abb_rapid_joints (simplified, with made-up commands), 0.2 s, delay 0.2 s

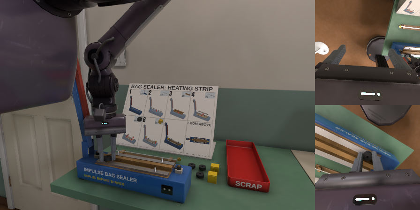R joints 111 5 -130 117 -48 3 -16, 333 -25 87, 0 -1 -100, -53 85 -1, 23. L joints 140 43 -132 96 -84 33 132, 494 289 346, 0 0 -100, 0 -100 0, 110. Torso joints 768. Base. Camera -130 -348 341, 92 33 -18, 34 -94 0
T_ROB_R: MoveAbsJ [110.9,4.8,-130.0,117.4,-47.9,2.8,-16.0], v10, fine, tool0;
T_ROB_R: g_MoveTo 22.5;
T_ROB_L: MoveAbsJ [139.9,43.3,-131.5,95.9,-83.7,33.4,131.5], v10, fine, tool0;
T_ROB_L: g_MoveTo 110.0;
Set_torso [767.6];
Set_base [0.0,0.0,0.0];

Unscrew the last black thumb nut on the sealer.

T_ROB_R: MoveAbsJ [110.9,4.8,-129.9,117.3,-47.9,3.0,-16.1], v10, fine, tool0;
T_ROB_R: g_MoveTo 37.5;
T_ROB_L: MoveAbsJ [140.0,43.3,-131.5,96.0,-83.7,33.4,131.6], v10, fine, tool0;
Set_base [0.2,-0.1,0.0];
